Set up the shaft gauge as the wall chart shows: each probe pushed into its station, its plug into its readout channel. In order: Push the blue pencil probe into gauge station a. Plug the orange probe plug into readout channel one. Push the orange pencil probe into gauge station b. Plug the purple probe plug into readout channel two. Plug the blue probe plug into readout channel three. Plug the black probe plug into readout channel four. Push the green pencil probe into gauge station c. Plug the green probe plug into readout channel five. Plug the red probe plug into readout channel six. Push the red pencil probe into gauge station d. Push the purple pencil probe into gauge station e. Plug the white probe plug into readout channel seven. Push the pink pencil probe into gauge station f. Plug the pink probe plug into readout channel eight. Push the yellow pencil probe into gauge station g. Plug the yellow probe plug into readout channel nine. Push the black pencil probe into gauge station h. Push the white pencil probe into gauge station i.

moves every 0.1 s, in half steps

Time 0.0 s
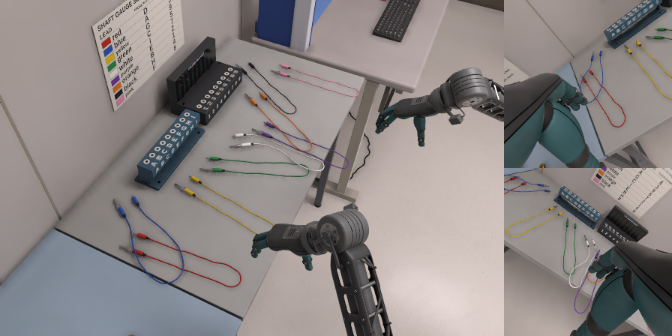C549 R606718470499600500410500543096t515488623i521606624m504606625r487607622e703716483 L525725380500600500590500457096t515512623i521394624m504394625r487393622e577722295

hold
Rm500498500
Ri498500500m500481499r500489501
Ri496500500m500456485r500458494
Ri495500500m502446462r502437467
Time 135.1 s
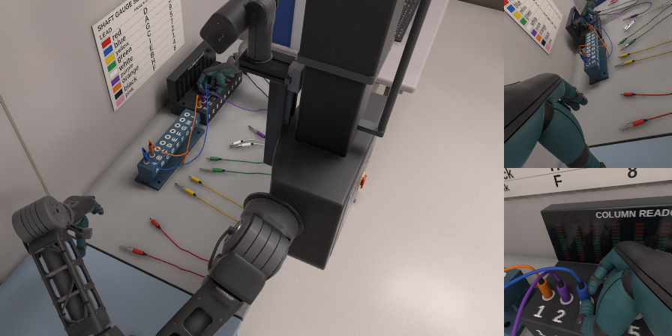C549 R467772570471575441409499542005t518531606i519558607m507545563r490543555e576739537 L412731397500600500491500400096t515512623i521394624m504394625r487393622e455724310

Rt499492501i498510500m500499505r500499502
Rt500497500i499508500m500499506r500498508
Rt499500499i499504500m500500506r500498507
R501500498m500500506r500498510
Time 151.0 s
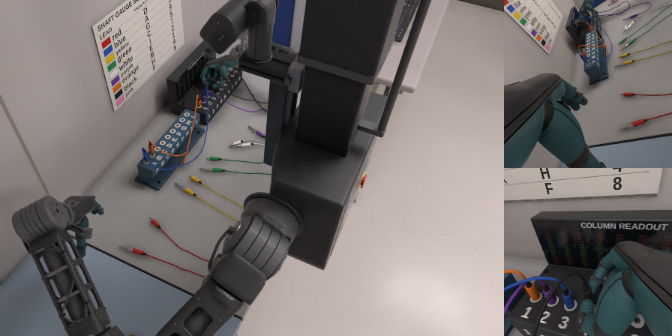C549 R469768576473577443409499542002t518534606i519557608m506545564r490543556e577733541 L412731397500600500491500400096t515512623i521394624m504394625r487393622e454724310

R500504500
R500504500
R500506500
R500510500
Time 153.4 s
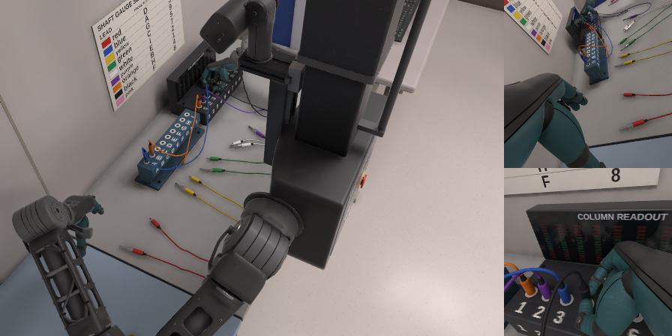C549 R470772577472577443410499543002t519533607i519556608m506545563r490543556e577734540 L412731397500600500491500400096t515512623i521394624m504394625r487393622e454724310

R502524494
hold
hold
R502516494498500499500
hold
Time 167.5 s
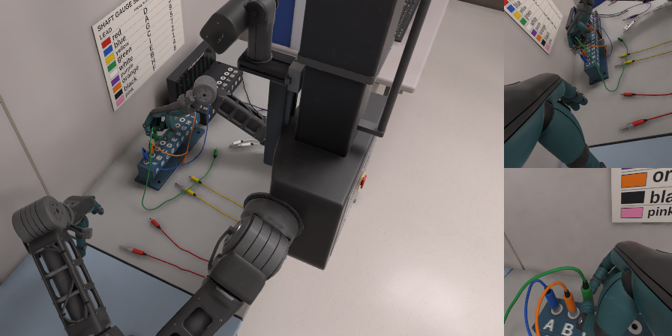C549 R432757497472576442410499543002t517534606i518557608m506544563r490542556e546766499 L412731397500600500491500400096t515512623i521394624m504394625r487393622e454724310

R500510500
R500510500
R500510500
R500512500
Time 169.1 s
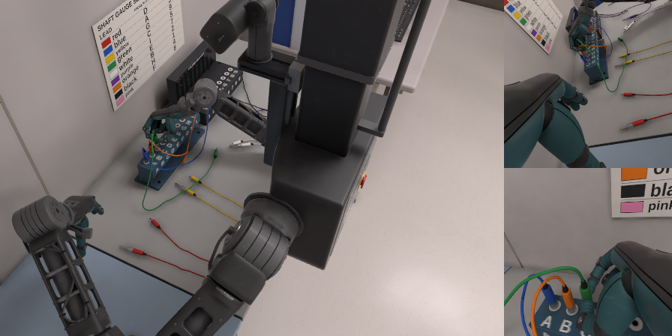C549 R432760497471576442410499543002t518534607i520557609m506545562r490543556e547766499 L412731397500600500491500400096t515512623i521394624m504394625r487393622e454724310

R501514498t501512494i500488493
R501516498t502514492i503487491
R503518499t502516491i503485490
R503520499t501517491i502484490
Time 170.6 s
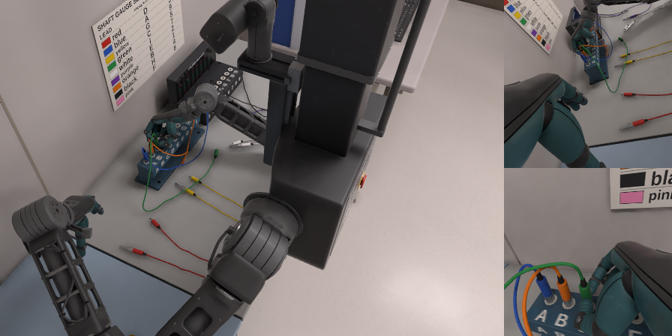C549 R432764497471576442410498543002t519534606i519557608m506545562r490543556e549767498 L412731397500600500491500400096t515512623i521394624m504394625r487393622e454724310

Rt500499500i500501500
Rt500496501i500503500
Rt500494501i500505500
Rt499494500i499509500m500499505r500498504
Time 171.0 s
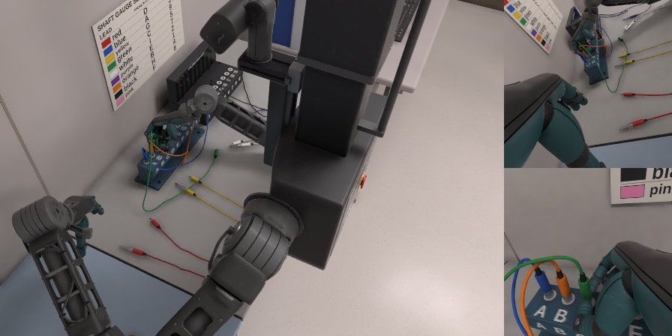C549 R433766497472576442410499543006t520531607i519559608m506545562r490543556e550767498 L412731397500600500491500400096t515512623i521394624m504394625r487393622e454724310

Rt498498499i498509499m500499506r500499505
R500500500i499504500m500500506r500499505
R501498503m500500506r500499506
R507486514t499500500i500498500m500499505
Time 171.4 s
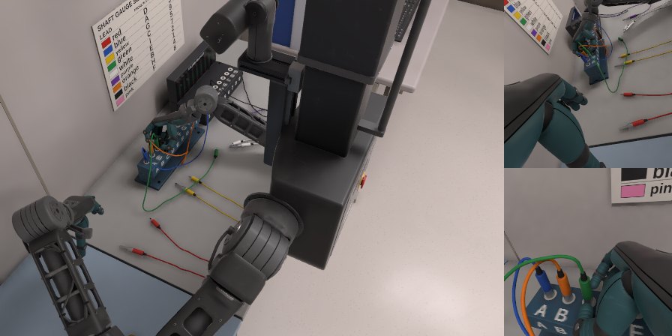C549 R433766497472576442410499543013t518528606i518567608m506544570r490541562e550767498 L412731397500600500491500400096t515512623i521394624m504394625r487393622e454724310

R515470527m500499504r500499504
R530454532
R549442524
R566438501
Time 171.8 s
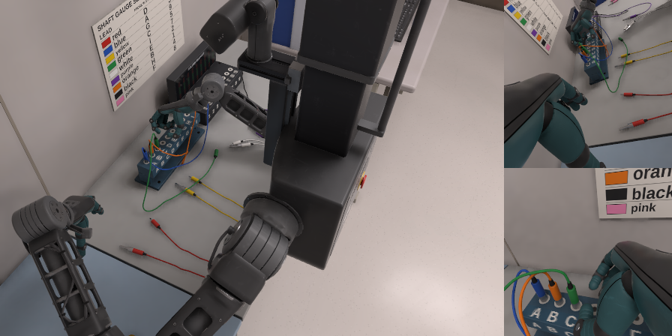C549 R438758502471576442410499543012t517528606i517566608m506543574r490540566e552766502 L412731397500600500491500400096t515512623i521394624m504394625r487393622e454724310

R576438483
R572444475
R563450476
R551462480
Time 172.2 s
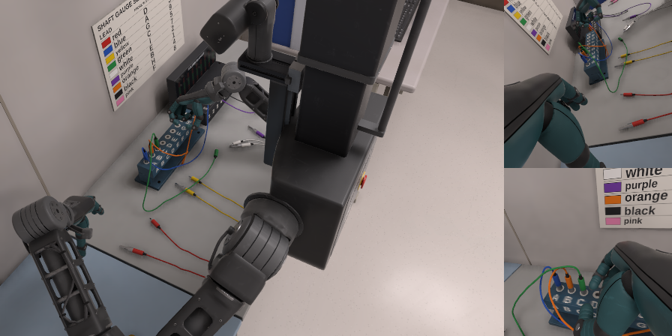C549 R455744498471576442410498543012t517528606i517566608m506543574r490540566e560766503 L412731397500600500491500400096t515512623i521394624m504394625r487393622e454724310

R536474486
R518486492
hold
hold
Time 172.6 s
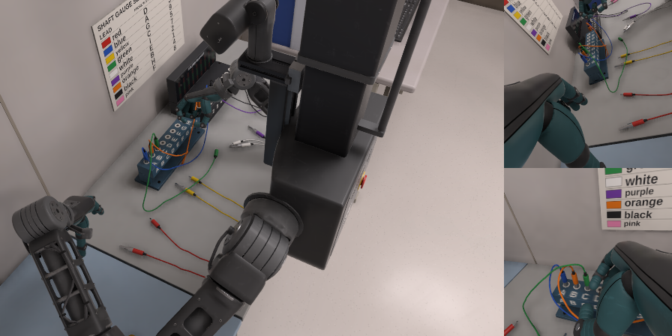C549 R460740496472576442410499543012t517528606i517566608m506543574r490540566e562766503 L412731397500600500491500400096t515512623i521394624m504394625r487393622e454724310

hold
B499500500
B491500500
B479500500
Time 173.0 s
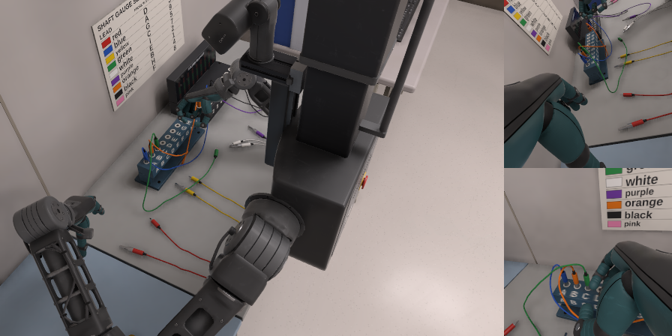C549 R460740496472576442409499542012t517528606i517566608m506543574r490540566e563766503 L412731397500600500491500400096t515512623i521394624m504394625r487393622e456724309

B473500500
B477500500
hold
hold
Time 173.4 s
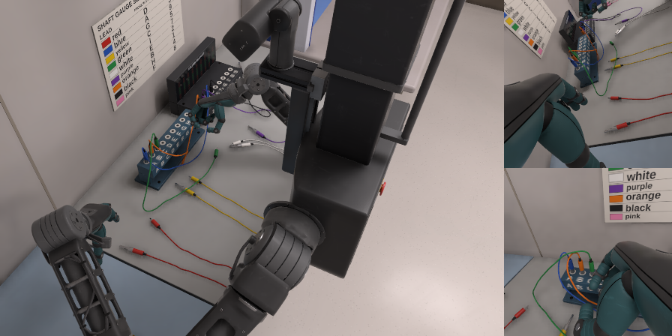C549 R470741491472576442409499542012t517528606i517566608m506543574r490540566e571766499 L422732392500600500491500400096t515512623i521394624m504394625r487393622e464724305

hold
hold
hold
hold
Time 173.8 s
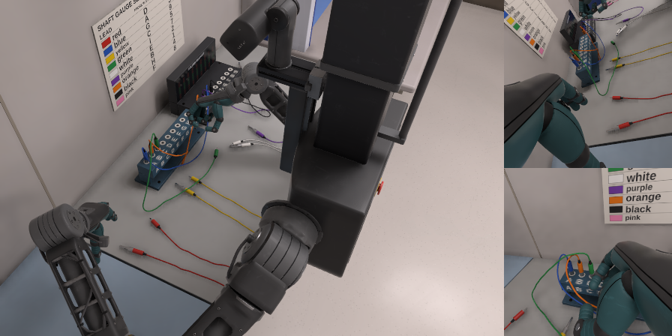C549 R469740492472576442409499542012t517528606i517566608m506543574r490540566e570766499 L421731393500600500491500400096t515512623i521394624m504394625r487393622e463724306

hold
R502502505507500499500
R504506510515498495500
R507510516522496494500
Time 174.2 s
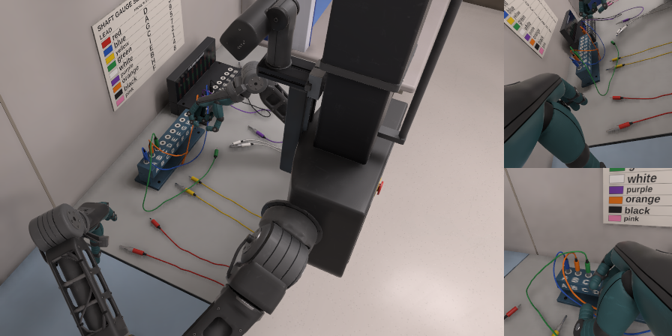C549 R469741494474581447409498541012t517528606i517566608m506543574r490540566e571765501 L421731393500600500491500400096t515512623i521394624m504394625r487393622e463724306

R507512520527496491500
R511514522532496489500
R513516522535496488500
R510516523535496488500
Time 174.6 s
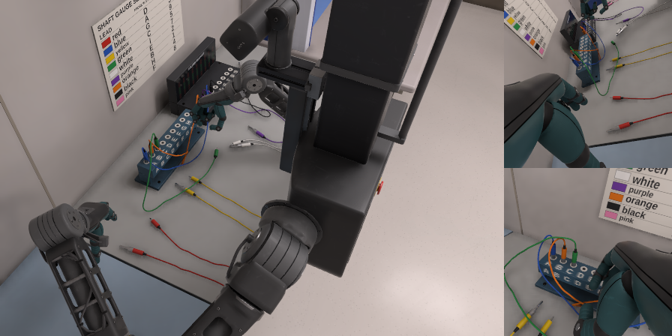C549 R472745498481592465408496538012t517528606i517566608m506543574r490540566e572761509 L421731393500600500491500400096t515512623i521394624m504394625r487393622e463724306

R510516523534496490500
R510518523534496490500
R511518522535496488500
R509520521535496488500
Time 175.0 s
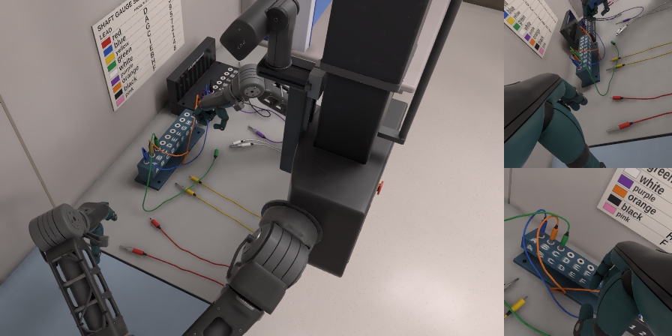C549 R474749505491599494406494533012t517528606i517566608m506543574r490540566e573757517 L421731393500600500491500400096t515512623i521394624m504394625r487393622e463724306

R510524519535496488500
R509526516535494488500
R507528516534494490500
R504532512534496490500
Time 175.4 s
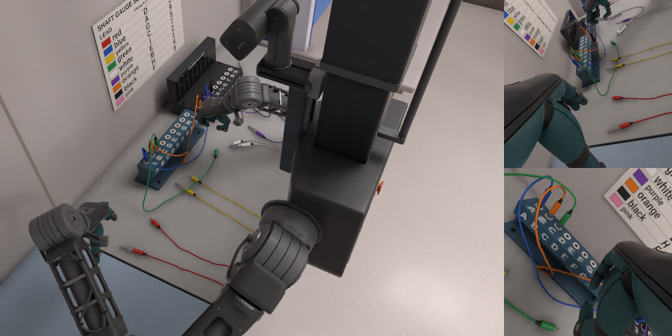C549 R476755510499598520404494528012t517528606i517566608m506543574r490540566e574752522 L421731393500600500491500400096t515512623i521394624m504394625r487393622e463724306

R503534508537496489500
R502536505537496489500
R501536503534496490500
R501538503534496490500
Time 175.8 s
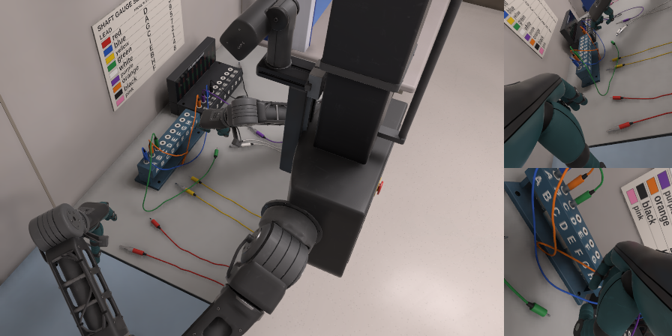C549 R477763512506589546403495524012t517528606i517566608m506543574r490540566e574751524 L421731393500600500491500400096t515512623i521394624m504394625r487393622e463724306

R500538500535496488500
R500538500535496488500
R500538500534494490500
R499534502530496490500
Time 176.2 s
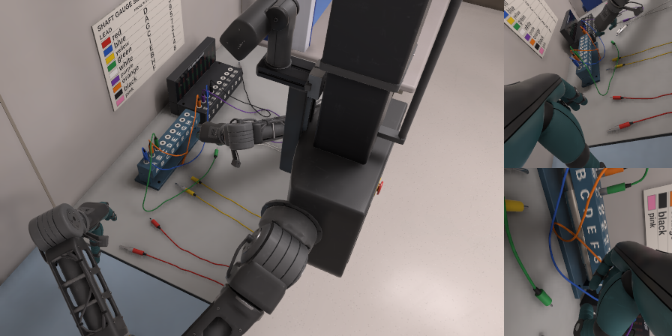C549 R477771513511573568402498519012t517528606i517566608m506543574r490540566e571751523 L421731393500600500491500400096t515512623i521394624m504394625r487393622e463724306

R499530502527496491500
R500524500522496494500
R500518500515498495500
R500510500508500497500
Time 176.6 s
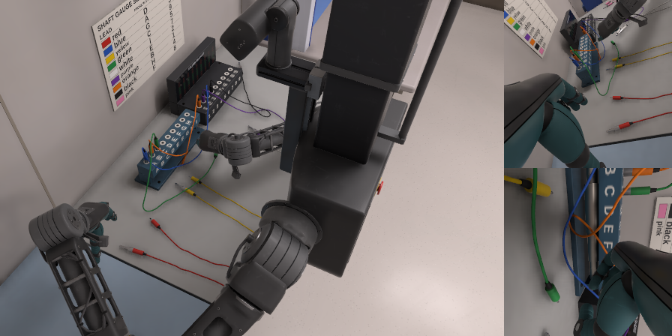C549 R477775514514562578401500517012t517528606i517566608m506543574r490540566e570752522 L421731393500600500491500400096t515512623i521394624m504394625r487393622e463724306

R500502500
hold
hold
R500514504500494500500
R501528509500490500500
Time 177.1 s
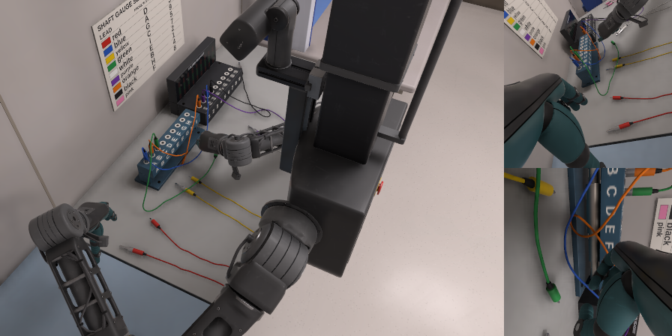C549 R477776514512561578401500516012t517528606i517566608m506543574r490540566e570752523 L420731393500600500491500400096t515512623i521394624m504394625r487393622e463724306

R504538510500490500500
R503540508500490500500
R500536504
R499530502
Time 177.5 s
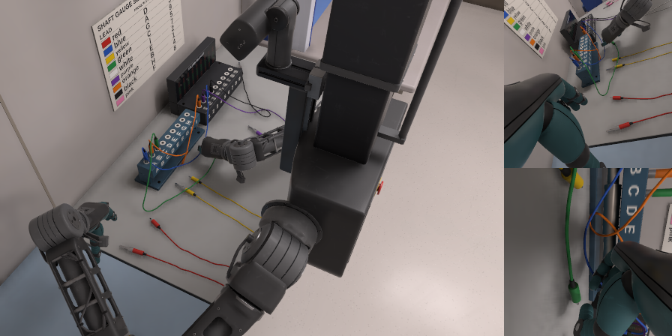C549 R478783516508561579400500509012t517528606i517566608m506543574r490540566e575751524 L421731393500600500491500400096t515512623i521394624m504394625r487393622e463724306

R500524500
R500518500
R500510500
R500502500498498499500
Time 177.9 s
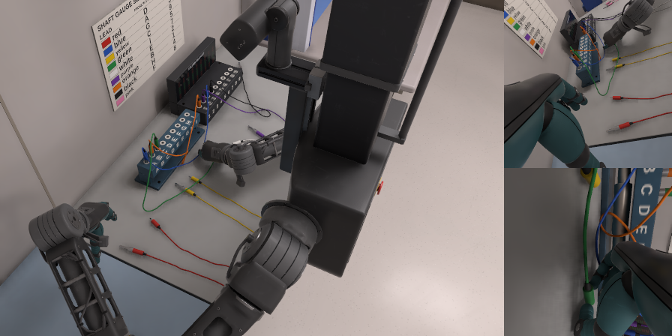C549 R478788516507561579400500509012t517528606i517566608m506543574r490540566e575751523 L421731393500600500491500400096t515512623i521394624m504394625r487393622e463724306

Rt501504501i501495500
R500502500500500500500
Rt501504500i501495500
Ri500495500
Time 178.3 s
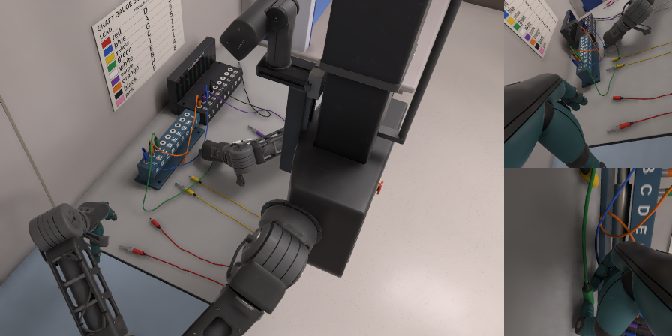C549 R477788516507562579400500509006t517531606i518562608m506543574r490540566e575751523 L421731393500600500491500400096t515512623i521394624m504394625r487393622e463724306

Ri500495500
Rt500502500i500495500
Rt500503500i500495500
Rt500499500i500499499
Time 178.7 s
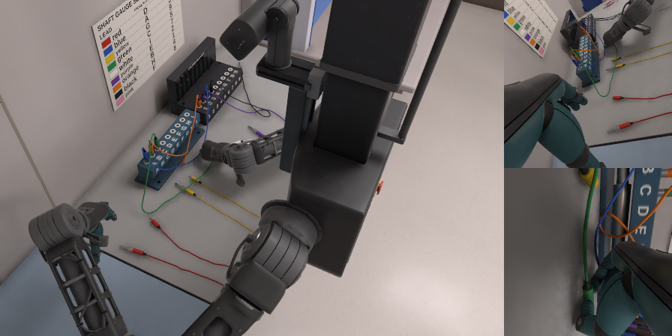C549 R477788516507562579400500509002t517533606i518558608m506543574r490540566e575751523 L420731393500600500491500400096t515512623i521394624m504394625r487393622e463724306

Rt501505497i501494496m500500499r500500498
Rt502511494i503489493m500500497r500500497
Rt502515492i503486491r500500497
R501502498i502486492m500500497r500500497
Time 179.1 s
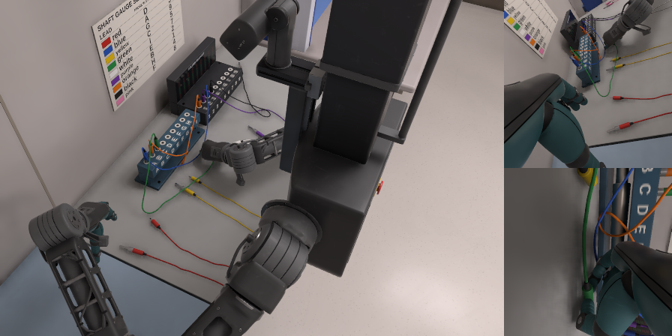C549 R477788517507561579400500509001t518534606i521557607m506543571r490540563e575751523 L420731393500600500491500400096t515512623i521394624m504394625r487393622e463724306

R503492499t502515492i501485492m500500497r500500497
R502474505m500500497r500500497
R502452512499500502500t502514492i503486492m500500497r500500497
R504438517495502502500t501509495i502491495m500500497r500501497e501476524
